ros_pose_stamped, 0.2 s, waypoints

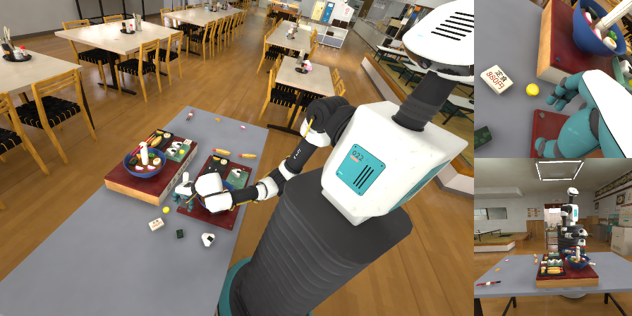R 381 -361 859, 0 0 -100, 42 -91 0, 47, tips 15 16 124, 23 78 126, 6 77 125, -10 41 66, -22 39 60. Base. Camera 575 161 1602, -47 -61 -64, -86 49 17
pose: {position: {x: 0.3806, y: -0.3608, z: 0.8594}, orientation: {x: 0.976, y: 0.218, z: -0.001, w: 0.001}}
gripper: {position: 0.0466}
thumb: {thumb_x: 0.0146, thumb_y: 0.0159, thumb_z: 0.1244}
index: {index_x: 0.0235, index_y: 0.0776, index_z: 0.1255}
middle: {middle_x: 0.0062, middle_y: 0.0774, middle_z: 0.1249}
ring: {ring_x: -0.0096, ring_y: 0.0405, ring_z: 0.0663}
little: {little_x: -0.0215, little_y: 0.0393, little_z: 0.0597}
base: {forward: 0.0000, left: 0.0000, turn_left: 0.000}

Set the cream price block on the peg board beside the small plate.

pose: {position: {x: 0.4332, y: -0.3667, z: 0.8409}, orientation: {x: 0.988, y: 0.153, z: -0.002, w: 0.000}}
gripper: {position: 0.0465}
thumb: {thumb_x: 0.0147, thumb_y: 0.0159, thumb_z: 0.1244}
index: {index_x: 0.0234, index_y: 0.0782, index_z: 0.1255}
middle: {middle_x: 0.0062, middle_y: 0.0781, middle_z: 0.1249}
ring: {ring_x: -0.0096, ring_y: 0.0405, ring_z: 0.0665}
little: {little_x: -0.0213, little_y: 0.0393, little_z: 0.0597}
